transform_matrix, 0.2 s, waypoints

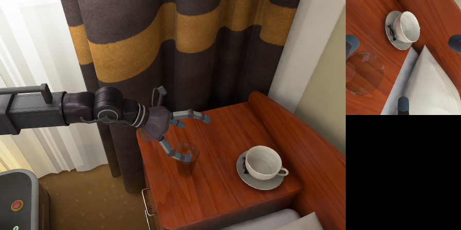R 855 -157 741, 82 -16 -55, 10 -90 42, 120, tips 0 -68 147, 59 34 147, -59 34 147. Camera 659 -625 1384, 20 64 -75, 96 -29 0
matrix: 0.561 0.101 0.822 0.855 0.399 -0.903 -0.162 -0.157 0.725 0.418 -0.547 0.741; gripper: 0.120; thumb: 0.000 -0.068 0.147; index: 0.059 0.034 0.147; middle: -0.059 0.034 0.147

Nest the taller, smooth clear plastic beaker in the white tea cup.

matrix: 0.557 0.098 0.825 0.855 0.400 -0.902 -0.162 -0.157 0.728 0.420 -0.541 0.715; index: 0.059 0.034 0.146; middle: -0.059 0.034 0.146
